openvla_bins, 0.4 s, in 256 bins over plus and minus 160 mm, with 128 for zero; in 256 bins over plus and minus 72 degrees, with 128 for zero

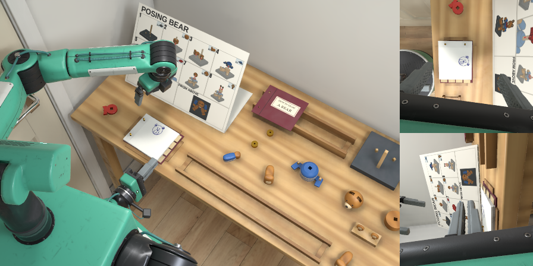R -147 95 1659, 59 -69 42, 9 57 82, 5. L -141 -129 1593, -21 36 91, 71 -58 39, 110. Base. Camera 1522, -4 -51 -86

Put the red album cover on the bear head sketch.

169 98 96 121 122 131 18 128 128 128 128 128 128 255 128 128 128
